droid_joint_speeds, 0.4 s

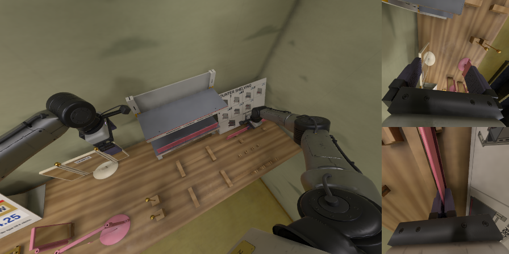R joints 34 64 -71 49 95 -51 -104, 380 -683 39, 0 0 -100, 99 -13 0, 3. L joints 97 26 -96 91 98 -84 -33, 556 77 419, 0 -6 -100, -99 14 -1, 94. Torso joints 485. Head -35 58. Camera 217 -39 840, 43 -30 -85, -57 -82 0

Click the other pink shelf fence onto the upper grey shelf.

[0.04, 0.25, 0.02, 0.40, -0.09, -0.09, 0.22, 1.00, 0.00, 0.00, 0.00, 0.00, 0.00, 0.00, 0.00, 0.00, 0.000, 0.00, 0.00]
